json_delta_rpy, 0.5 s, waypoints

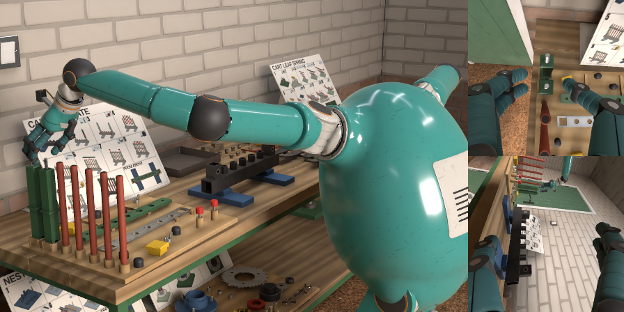R 287 -174 962, 23 95 21, -24 -15 96, 126, tips 0 -75 146, 12 74 147, -12 74 147. L 458 706 1100, 56 12 -82, 21 -98 0, 46, tips 0 31 144, 12 -32 146, -12 -32 146. Base. Camera -935 1416 1523, 70 -66 -28, -69 -73 -1

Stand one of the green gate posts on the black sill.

{"right": {"position": {"x": 0.1, "y": -0.1, "z": 0.3}, "thumb": {"thumb_x": 0.0, "thumb_y": 0.1, "thumb_z": 0.0}, "index": {"index_x": 0.0, "index_y": -0.1, "index_z": 0.0}, "middle": {"middle_x": 0.0, "middle_y": -0.1, "middle_z": 0.0}}, "left": {"position": {"x": -1.9, "y": -1.4, "z": -55.3}, "rotation": {"roll": 0.0, "pitch": -0.5, "yaw": 0.8}, "grip": 0.36, "thumb": {"thumb_x": 0.0, "thumb_y": 0.4, "thumb_z": 1.1}, "index": {"index_x": 0.0, "index_y": 1.5, "index_z": 0.9}, "middle": {"middle_x": 0.0, "middle_y": 1.5, "middle_z": 0.9}}, "base": {"forward": -0.1, "left": 0.1, "turn_left": 0.0}}
